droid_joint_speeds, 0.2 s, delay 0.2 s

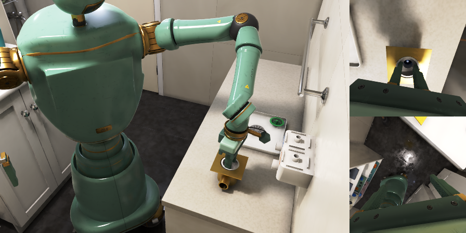R joints -14 126 27 116 -87 86 -166, 445 -330 230, 0 0 -100, 0 -100 0, 110. L joints -53 131 45 100 122 -73 94, 518 316 79, 0 0 -100, 52 -85 0, 26. Torso joints 231. Camera 1015 -121 781, -70 34 -63, 44 90 -1

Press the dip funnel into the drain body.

[0.00, 0.00, 0.00, 0.00, 0.00, 0.00, 0.00, 0.00, -0.06, 0.02, -0.02, -0.01, -0.06, 0.08, 0.00, 0.73, 0.000]
